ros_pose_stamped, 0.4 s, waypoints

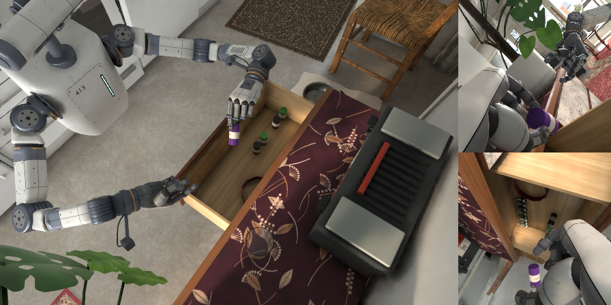R 533 -64 308, 50 83 25, 5 26 -96, 35, tips 15 12 124, 15 81 125, 6 44 75, -10 40 66, -21 39 59. L 525 159 310, 24 -64 -73, -4 75 -66, 13, tips 15 -28 124, 16 -67 125, 7 -45 63, -10 -42 56, -22 -41 51. Camera 804 -212 1053, -29 35 -89, 81 58 -3
right_pose: {position: {x: 0.5333, y: -0.0644, z: 0.3085}, orientation: {x: -0.582, y: 0.190, z: -0.175, w: 0.771}}
right_gripper: {position: 0.0352}
right_thumb: {thumb_x: 0.0148, thumb_y: 0.0121, thumb_z: 0.1242}
right_index: {index_x: 0.0148, index_y: 0.0809, index_z: 0.1253}
right_middle: {middle_x: 0.0060, middle_y: 0.0436, middle_z: 0.0746}
right_ring: {ring_x: -0.0097, ring_y: 0.0400, ring_z: 0.0659}
right_little: {little_x: -0.0215, little_y: 0.0389, little_z: 0.0591}
left_pose: {position: {x: 0.5250, y: 0.1589, z: 0.3103}, orientation: {x: -0.059, y: 0.929, z: -0.351, w: 0.105}}
left_gripper: {position: 0.0132}
left_thumb: {thumb_x: 0.0152, thumb_y: -0.0277, thumb_z: 0.1241}
left_index: {index_x: 0.0155, index_y: -0.0667, index_z: 0.1250}
left_middle: {middle_x: 0.0068, middle_y: -0.0451, middle_z: 0.0630}
left_ring: {ring_x: -0.0102, ring_y: -0.0423, ring_z: 0.0561}
left_little: {little_x: -0.0221, little_y: -0.0415, little_z: 0.0507}

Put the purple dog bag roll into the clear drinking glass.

right_pose: {position: {x: 0.5374, y: -0.0501, z: 0.3126}, orientation: {x: -0.582, y: 0.189, z: -0.176, w: 0.771}}
right_thumb: {thumb_x: 0.0148, thumb_y: 0.0120, thumb_z: 0.1241}
right_index: {index_x: 0.0148, index_y: 0.0811, index_z: 0.1253}
right_middle: {middle_x: 0.0060, middle_y: 0.0436, middle_z: 0.0747}
right_ring: {ring_x: -0.0097, ring_y: 0.0401, ring_z: 0.0665}
right_little: {little_x: -0.0213, little_y: 0.0389, little_z: 0.0590}
left_pose: {position: {x: 0.5331, y: 0.1048, z: 0.3294}, orientation: {x: -0.047, y: 0.869, z: -0.465, w: 0.162}}
left_gripper: {position: 0.0000}
left_thumb: {thumb_x: 0.0162, thumb_y: -0.0412, thumb_z: 0.1203}
left_index: {index_x: 0.0170, index_y: -0.0544, index_z: 0.1219}
left_middle: {middle_x: 0.0068, middle_y: -0.0446, middle_z: 0.0634}
left_ring: {ring_x: -0.0103, ring_y: -0.0425, ring_z: 0.0560}
left_little: {little_x: -0.0216, little_y: -0.0415, little_z: 0.0510}
